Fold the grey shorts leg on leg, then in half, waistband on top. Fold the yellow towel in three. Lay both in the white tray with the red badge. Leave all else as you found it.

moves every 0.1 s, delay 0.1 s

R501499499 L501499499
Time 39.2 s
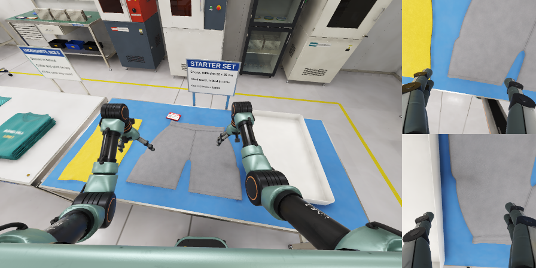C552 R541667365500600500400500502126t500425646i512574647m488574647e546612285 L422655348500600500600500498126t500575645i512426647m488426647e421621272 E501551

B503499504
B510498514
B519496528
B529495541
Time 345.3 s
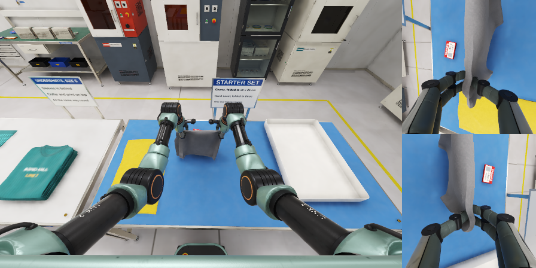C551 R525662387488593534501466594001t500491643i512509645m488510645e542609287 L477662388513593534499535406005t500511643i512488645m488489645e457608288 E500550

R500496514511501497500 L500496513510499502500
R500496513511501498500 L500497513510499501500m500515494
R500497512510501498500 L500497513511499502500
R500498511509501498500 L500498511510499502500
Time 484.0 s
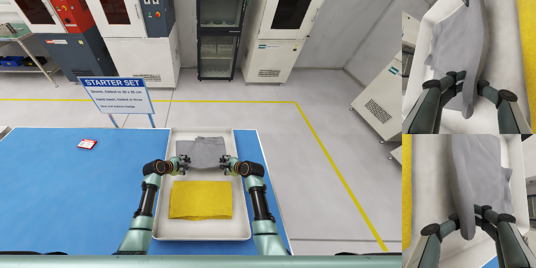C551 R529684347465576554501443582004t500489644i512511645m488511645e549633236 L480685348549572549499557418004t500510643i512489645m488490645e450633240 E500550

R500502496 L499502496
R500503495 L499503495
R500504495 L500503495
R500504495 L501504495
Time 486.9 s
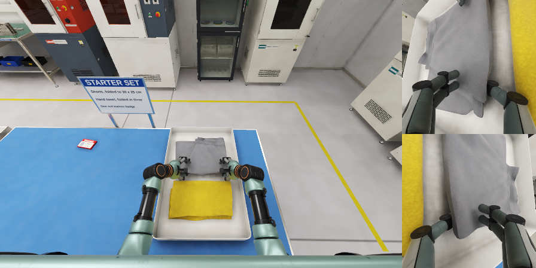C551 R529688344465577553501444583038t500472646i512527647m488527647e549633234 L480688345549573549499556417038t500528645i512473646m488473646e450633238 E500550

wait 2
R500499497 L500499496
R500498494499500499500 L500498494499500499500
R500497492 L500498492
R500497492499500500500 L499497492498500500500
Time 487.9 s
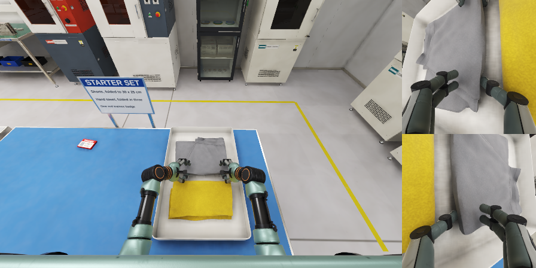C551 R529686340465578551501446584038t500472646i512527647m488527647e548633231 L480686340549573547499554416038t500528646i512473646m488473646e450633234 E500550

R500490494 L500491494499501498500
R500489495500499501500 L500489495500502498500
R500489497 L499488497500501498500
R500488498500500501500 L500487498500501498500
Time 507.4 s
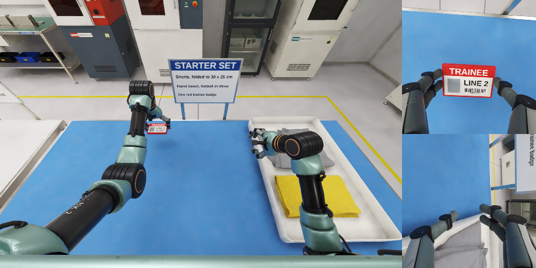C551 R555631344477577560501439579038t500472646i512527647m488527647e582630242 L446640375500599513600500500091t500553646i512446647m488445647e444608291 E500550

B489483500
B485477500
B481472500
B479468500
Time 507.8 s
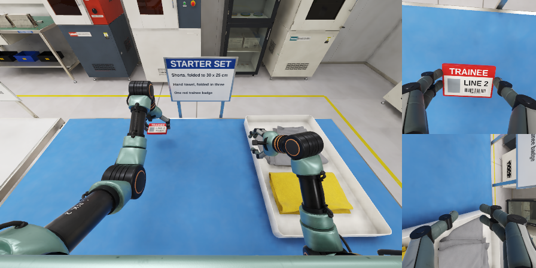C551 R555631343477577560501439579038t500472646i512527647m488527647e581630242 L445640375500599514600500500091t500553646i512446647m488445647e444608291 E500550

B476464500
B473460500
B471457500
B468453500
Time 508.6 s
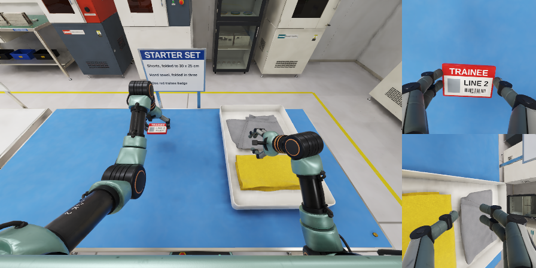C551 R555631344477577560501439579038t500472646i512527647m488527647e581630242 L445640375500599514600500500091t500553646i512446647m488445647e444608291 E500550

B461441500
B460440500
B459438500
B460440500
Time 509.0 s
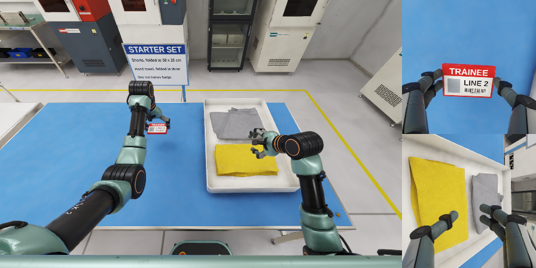C551 R555631344477577560501439579038t500472646i512527647m488527647e584630240 L445640375500599514600500500091t500553646i512446647m488445647e447608290 E500550

Lt500477499m500516500 B459439500
B459438501
B460440501
B461441500
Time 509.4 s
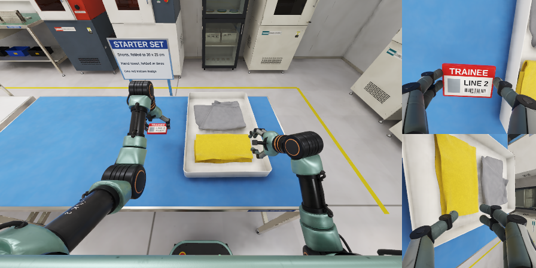C551 R555631344477577560501439579038t500472646i512527647m488527647e580630243 L445640375500599514600500500091t500553646i512446647m488445647e443608292 E500550

B462444500
B463445500
B465449500
B468452500
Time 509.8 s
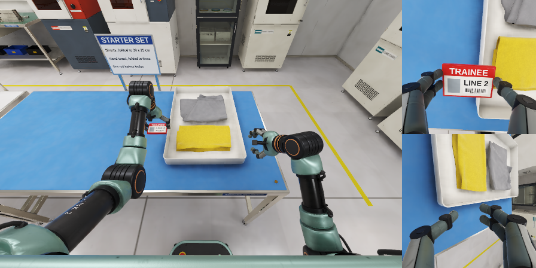C551 R555631344476577560501439579038t500472646i512527647m488527647e583630241 L445640375500599514600500500091t500553646i512446647m488445647e446608290 E500550

B471456500
B473459500
B475462500
B479468500
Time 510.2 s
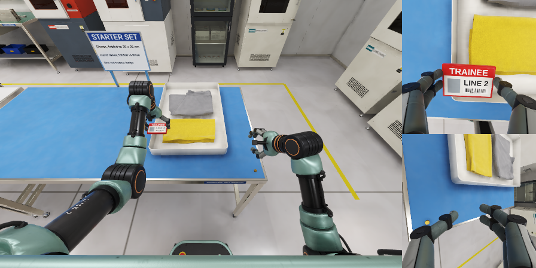C551 R555631344476577560501439579038t500472646i512527647m488527647e582630242 L445640375500599514600500500091t500553646i512446647m488445647e445608291 E500550

B481472500
B483476500
B487481500
B491486500
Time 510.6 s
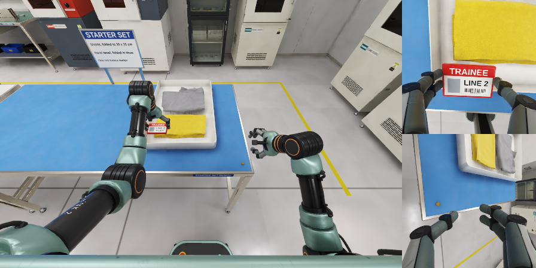C551 R555631344476577560501439579038t500472646i512527647m488527647e580630243 L445640376500599514600500500091t500553646i512446647m488445647e443608292 E500550

B495491500
hold
hold
L498500499
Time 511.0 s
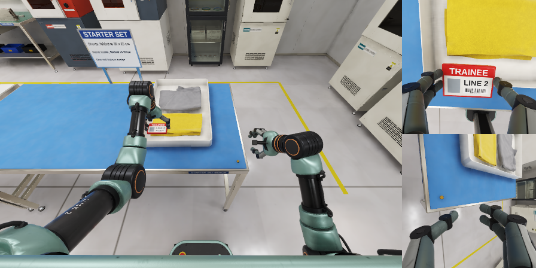C551 R555632344476577560501439579038t500472646i512527647m488527647e579630243 L445640376500599514600500500091t500553646i512446647m488445647e442608292 E500550

hold
hold
hold
hold
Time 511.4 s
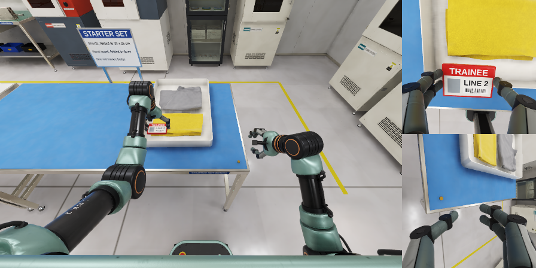C551 R555631344477577560501439579038t500472646i512527647m488527647e580630243 L445640375500599514600500500091t500553646i512446647m488445647e443608292 E500550

hold
L499501500
L498504500499500500500
L497506501
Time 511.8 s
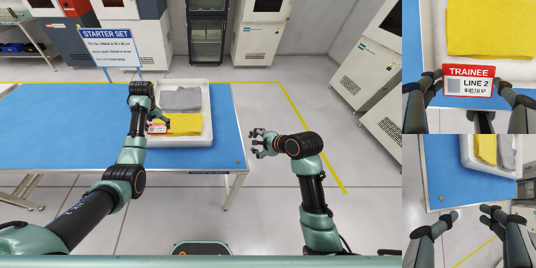C551 R555631344477577560501439579038t500472646i512527647m488527647e580630243 L445641375500599514600500500091t500553646i512446647m488445647e443608292 E500550

L497507502499500500500
L497509501499500500500
L497511501499500500500
L498512501499500500500
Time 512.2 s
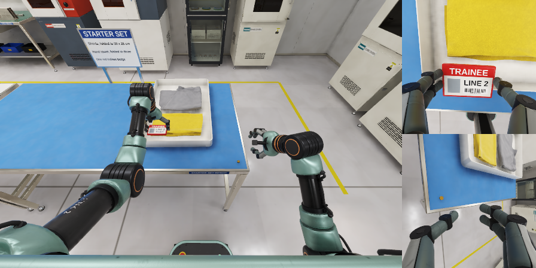C551 R555631344477577560501439579038t500472646i512527647m488527647e580630243 L444645376500599512600500501091t500553646i512446647m488445647e442608293 E500550

L498512500
L498513500
L498514499
L499514499
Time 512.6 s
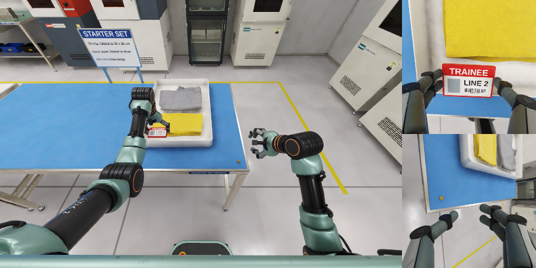C551 R555631344477577560501439579038t500472646i512527647m488527647e580630243 L443650377500599511600500501091t500553646i512446647m488445647e441608292 E500550

L499514498
L499514499
L499513499
L500512498
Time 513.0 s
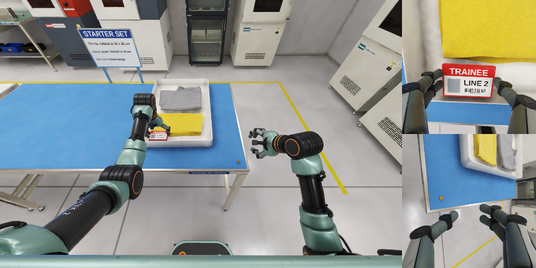C551 R555631344477577560501439579038t500472646i512527647m488527647e580630243 L443658377500599511600500500091t500553646i512446647m488445647e441609291 E500550

L500511498
L500509498
L500507498
L499504499
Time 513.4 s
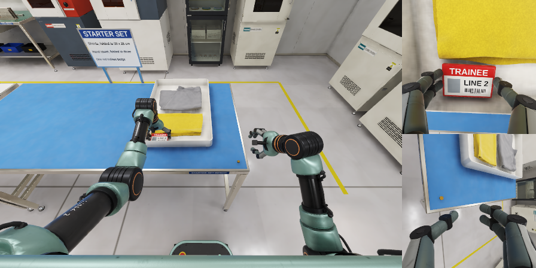C551 R555631344477577560501439579038t500472646i512527647m488527647e580630243 L443663377500599511600500500091t500553646i512446647m488445647e441610290 E500550

hold
hold
L500498499
Lm500515500
L500500499
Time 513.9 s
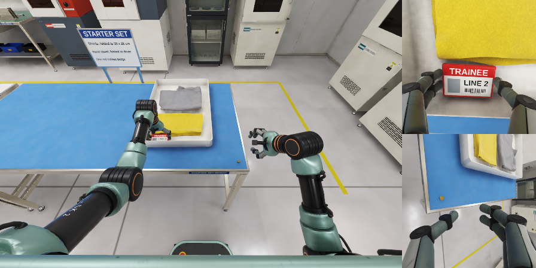C551 R555631344477577560501439579038t500472646i512527647m488527647e580630243 L443663377500599511600500501091t500553646i512446647m488445647e441610290 E500550

L500502499
L500502498499500500500
L500502498
L500502499
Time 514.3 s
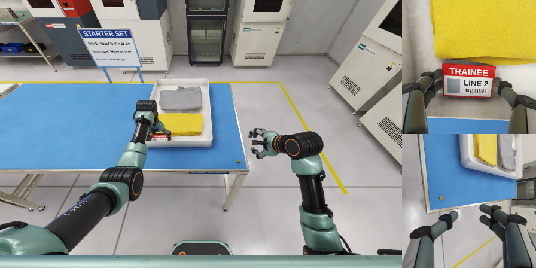C551 R555631344477577560501439579038t500472646i512527647m488527647e580630243 L443665376500599510600500501091t500553646i512446647m488445647e441610291 E500550

L500502499
L500502499
L500502499
L500502498
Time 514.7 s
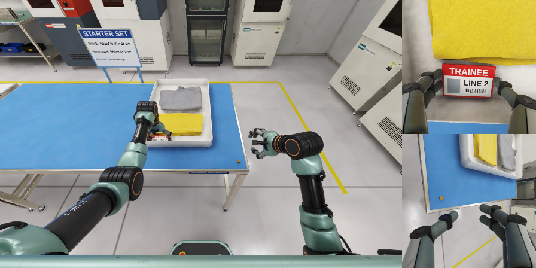C551 R555631344477577560501439579038t500472646i512527647m488527647e580630243 L443666377500599510600500501091t500553646i512446647m488445647e441610291 E500550

L500502498500501500500
L500503498
L500499499500500500500
hold
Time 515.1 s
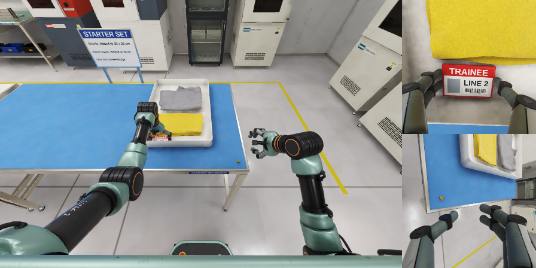C551 R555631344476577560501439579038t500472646i512527647m488527647e580630243 L443667377500599510600501500091t500553646i512446647m488445647e441610291 E500550

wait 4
Lt500485500i500512500m500510500
Lt500496500i500503500m500502500
Lt500501500i500499500m500499500
Lt500503500i500498500m500498500
hold
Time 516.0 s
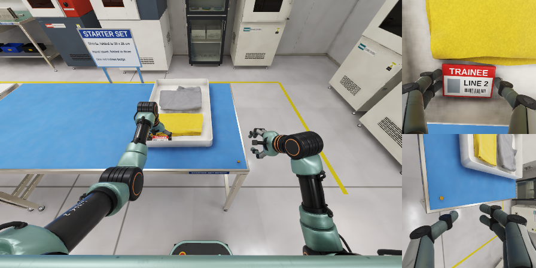C551 R555631344477577560501439579038t500472646i512527647m488527647e580630243 L443667376500599510600500500094t500555646i512444647m488444646e441610291 E500550

hold
L500498499t500503500i500497500m500496500
hold
Lt500504500i500499500m500498500
Li500499500
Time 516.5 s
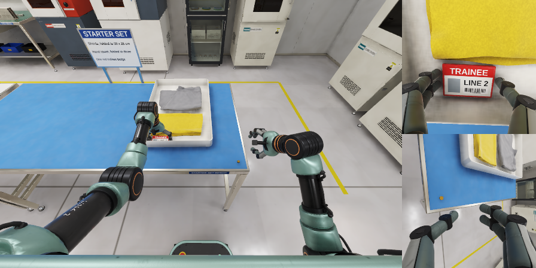C551 R555631344477577560501439579038t500472646i512527647m488527647e580630243 L443666376500599510600500500101t500559646i512441647m488440647e441610291 E500550

Lt500505500i500496500m500497500
Lt500504499
hold
hold
Lt500501500
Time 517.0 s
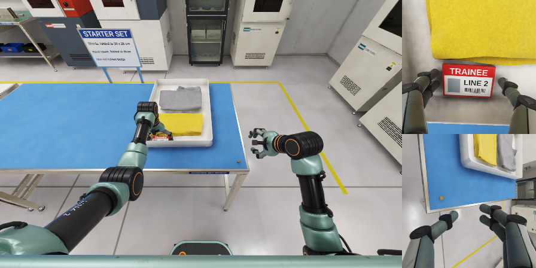C551 R555631344477577560501439579038t500472646i512527647m488527647e580630243 L443666376500599510600500500109t500563645i512437647m488437647e441610291 E500550

L499498499
hold
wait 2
L500496499
L500494499
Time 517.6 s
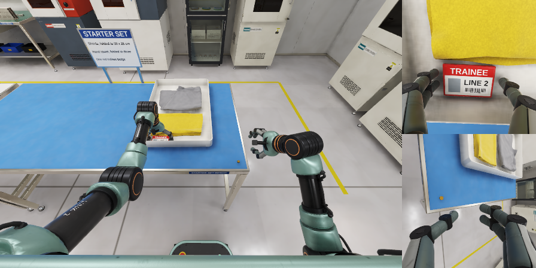C551 R555631344477577560501439579038t500472646i512527647m488527647e580630243 L443666376500600510600500500110t500564646i512437647m488437647e441610291 E500550

L500492499
L500490499
L500488499
L500487499500500499500
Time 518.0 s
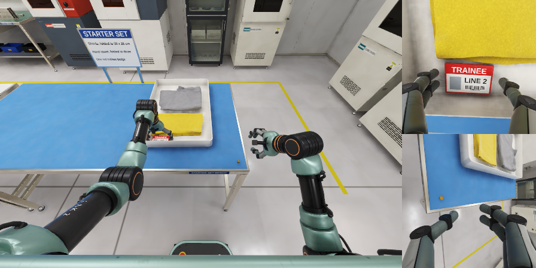C551 R555631344477577560501439579038t500472646i512527647m488527647e580630243 L443663377500599510600500500110t500564646i512437647m488437647e441609291 E500550

L500486499
L499485499
L500483499
L500481499501500500500
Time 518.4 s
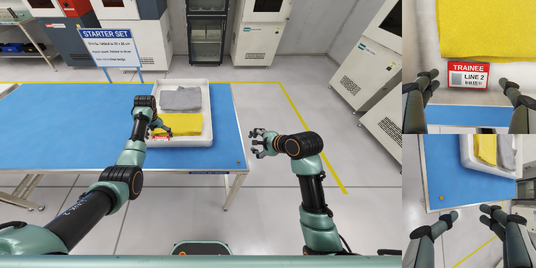C551 R555631344477577560501439579038t500472646i512527647m488527647e580630243 L443657376501599510600499500110t500564646i512437647m488437647e441609292 E500550

L499479498502500500500
L499479497502500500500
L499478496503500500500
L498478495505500500500
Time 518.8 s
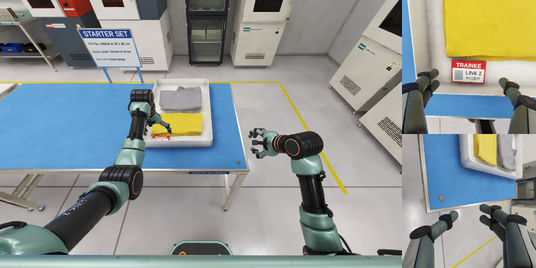C551 R555631344476577560501439579038t500472646i512527647m488527647e580630243 L443648376501599513600499500110t500564646i512437647m488437647e441610291 E500550

L498481493505500500500
L498483492505500500500
L498484490506500500500
L498485486507500500500
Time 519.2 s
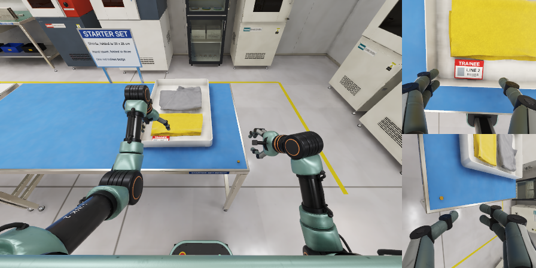C551 R555631344476577560501439579038t500472646i512527647m488527647e580630243 L442640374501598521600499500110t500564646i512437647m488437647e441614287 E500550

L498486483508500500500
L497486481509500500500
L497488480509500500500
L497489479509500500500
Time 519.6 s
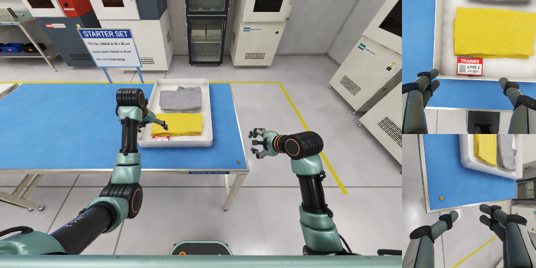C551 R555631344476577560501439579038t500472646i512527647m488527647e580630243 L441634367501594534600499500110t500564646i512437647m488437647e440620278 E500550

L497490477510500500500
L497491476510500500500
L497493476510500500500
L498494477509500500500
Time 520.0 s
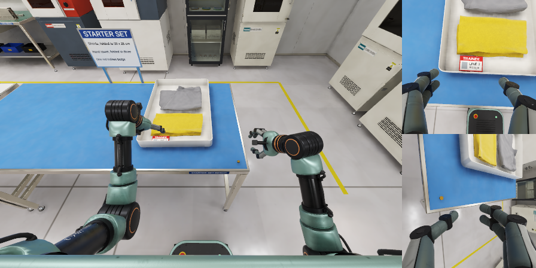C551 R555631344476577560501439579038t500472646i512527647m488527647e580630243 L440630359501589546600499500110t500564646i512437647m488437647e439626268 E500550

L498495479508500500500
L498496480508500500500
L497497482508500500500
L497498485506500500500
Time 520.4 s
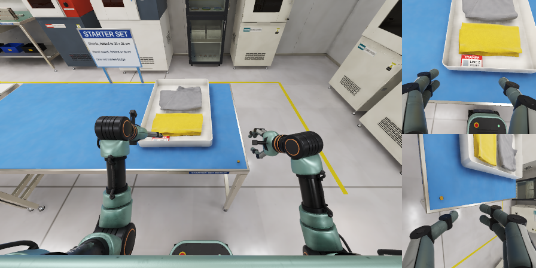C551 R555631344476577560501439579038t500472646i512527647m488527647e580630243 L439628349501581558600499500110t500564646i512437647m488437647e436631252 E500550

L499498491503500500500
hold
hold
hold
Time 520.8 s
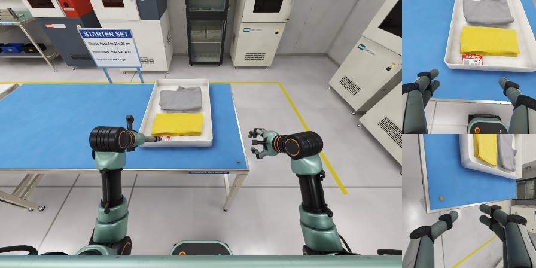C551 R555631344477577560501439579038t500472646i512527647m488527647e580630243 L438628347500579561600500500110t500564646i512437647m488437647e436632250 E500550

hold
hold
hold
hold
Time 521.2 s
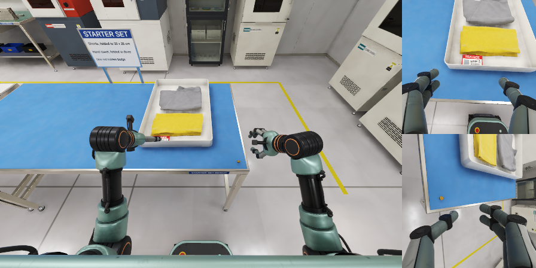C551 R555631344477577560501439579038t500472646i512527647m488527647e580630243 L438628347500579561600500500110t500564646i512437647m488437647e436632250 E500550

hold
hold
hold
hold
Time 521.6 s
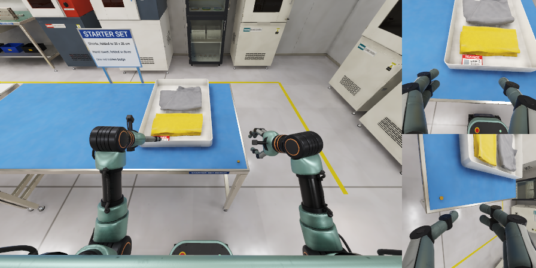C551 R555631344477577560501439579038t500472646i512527647m488527647e580630243 L438628347500579561600500500110t500564646i512437647m488437647e436632250 E500550

done
